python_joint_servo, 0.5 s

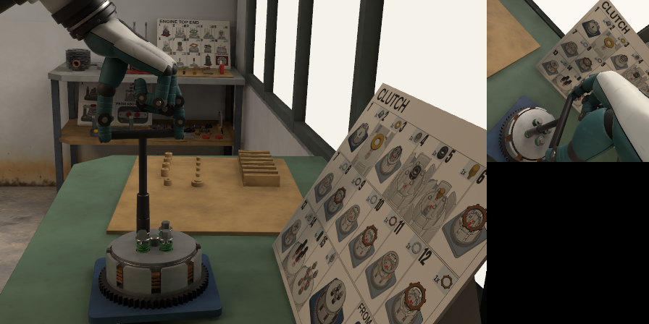R joints 24 18 100 25 -86 -7, 540 -309 1015, 0 0 -100, 98 20 0, 51, tips 15 2 125, 15 92 126, 7 44 69, -10 41 62, -21 40 56. Torso joints 456. Base. Camera 572 -1003 1175, 13 95 -28, 99 -12 4
arm.servo_j([0.413, 0.323, 1.747, 0.430, -1.507, -0.114])
arm.gripper.move(0.051)
arm.move_thumb(0.015, 0.002, 0.125)
arm.move_index(0.015, 0.092, 0.126)
arm.move_middle(0.007, 0.044, 0.069)
arm.move_ring(-0.010, 0.041, 0.062)
arm.move_little(-0.021, 0.040, 0.056)
torso.move(0.456)
base.move(0.000, 0.000, 0.000)

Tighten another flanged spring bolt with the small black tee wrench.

arm.servo_j([0.458, 0.326, 1.757, 0.438, -1.571, -0.112])
arm.gripper.move(0.036)
arm.move_thumb(0.016, 0.017, 0.126)
arm.move_index(0.016, 0.078, 0.127)
arm.move_middle(0.007, 0.044, 0.064)
arm.move_ring(-0.010, 0.041, 0.057)
arm.move_little(-0.021, 0.041, 0.052)
